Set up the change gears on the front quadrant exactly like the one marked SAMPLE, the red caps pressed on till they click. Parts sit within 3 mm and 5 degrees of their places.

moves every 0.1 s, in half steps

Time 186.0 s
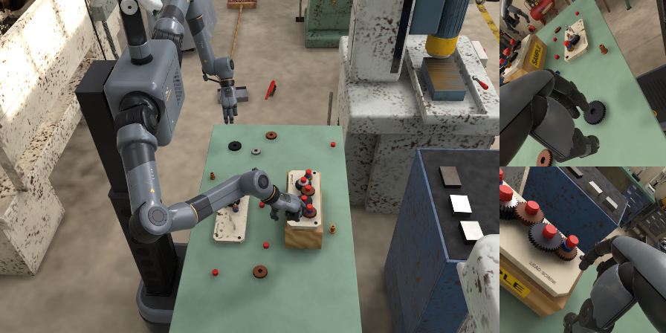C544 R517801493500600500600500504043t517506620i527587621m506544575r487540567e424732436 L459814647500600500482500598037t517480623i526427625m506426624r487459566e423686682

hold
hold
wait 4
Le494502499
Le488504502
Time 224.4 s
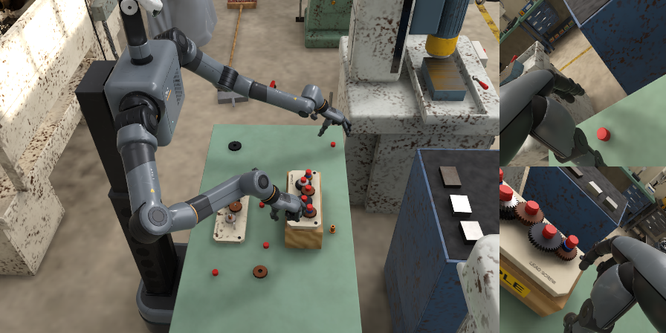C544 R517801493500600500600500504043t517506620i527587621m506544575r487540567e424732436 L573824625501600501400501498096t517513622i529394624m506393625r487460567e461757637

L498512499t500494502i499510501m500506500
L498514499t500488502i499515501m500512500
L500514500t500486502i499512500m500511500
L502516501t500489500i499511500m500511500
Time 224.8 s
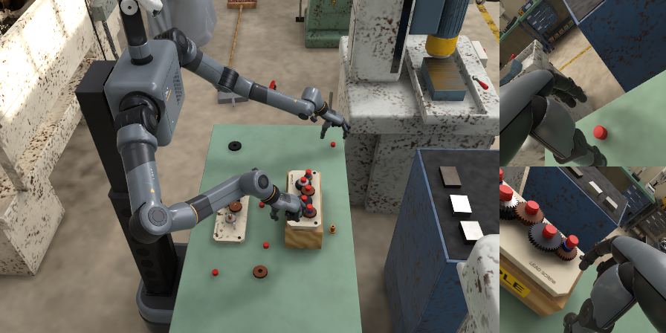C544 R517801493500600500600500504043t517506620i527587621m506544575r487540567e424732436 L573827625501600501400501498076t517500624i528410625m506405625r487460567e461758636

L500516500t500491499i499511500m500512500
L498516499t500491500i499512500m500512500
L500518500t500488500i499511500m500512500
L499524502t500488500i500505500m500512500
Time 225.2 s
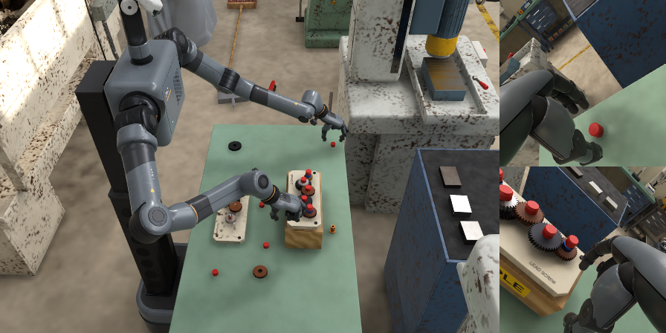C544 R517801493500600500600500504043t517506620i527587621m506544575r487540567e424732436 L572831625501600501400501498051t517488624i526424625m506419625r487460567e462758634

L500530500t500490500i500505500m500505500
L498534499t500498500m500506500
L498532499t500498500
L499520502m500502500
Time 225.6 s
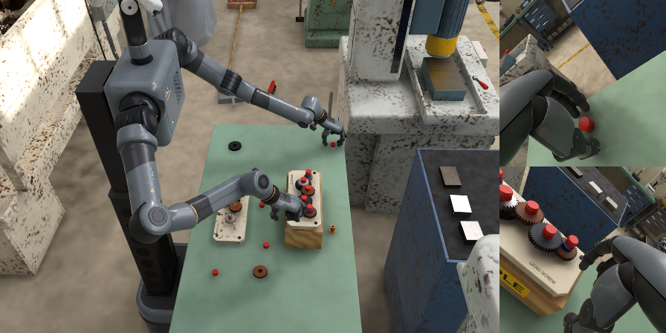C544 R517801493500600500600500504043t517506620i527587621m506544575r487540567e424732436 L572838626501600501400501498039t517482624i526427625m506426625r487460567e464758630

Lt500491499i500504499m500504499r500500498
Lt500499500i500501500m500501500r500501500
Lt500499500i500499500r500500501
Lt500499500i500501500m500502500r500500501
L498502499t500495500i500505500m500505500
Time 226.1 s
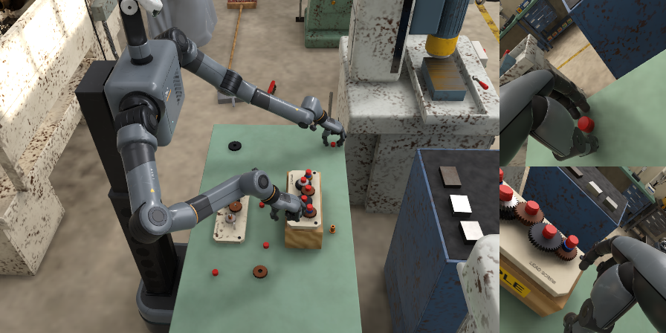C544 R517801493500600500600500504043t517506620i527587621m506544575r487540567e424732436 L572838626501600501400501498035t517479624i526428625m506428625r487460567e464757630

L499502497i500505500m500505500
Lt500495500i500504500m500505500
Lt500495500i500505500m500505500
L502502501t500495500m500505500
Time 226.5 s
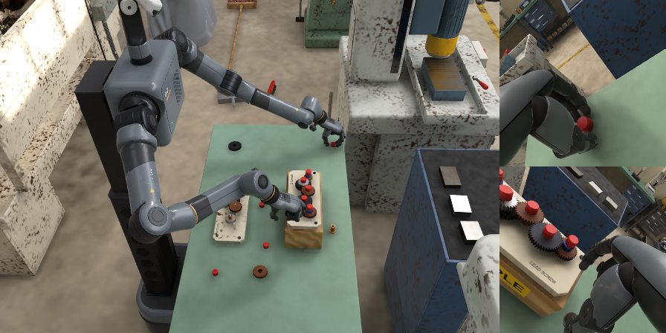C544 R517801493500600500600500504043t517506620i527587621m506544575r487540567e424732436 L572838625501600501400501498024t516475624i525434625m506434625r487460567e464757630

Lt500495500i500505500m500505500
Lt500494500i500505500m500505500
Lt500494500i500505500m500505500
L499498502t500496500i500505500m500506500
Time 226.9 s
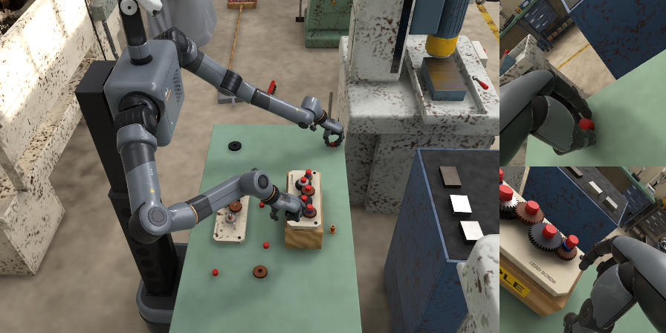C544 R517801493500600500600500504043t517506620i527587621m506544575r487540567e424732436 L572838625501600501400501498015t516471624i525439625m506440625r487460567e465757629

L499494502t501491498i500503499m500504499
L502478501t503476492i499510496m500510495r500500497
L499458497500500500500t505463483i499516492m500516490
L487436490t505461480i498519491m500518489r500500497e473504543
